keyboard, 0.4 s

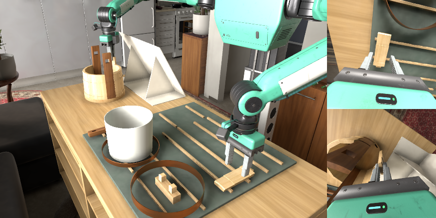R -264 376 1312, 1 100 3, 34 -3 94, 10. L 205 475 582, 0 100 0, -53 0 85, 51. Base. Camera 541, 0 45 89, 100 0 0

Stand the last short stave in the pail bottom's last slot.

R> a2 f6 s4 x10
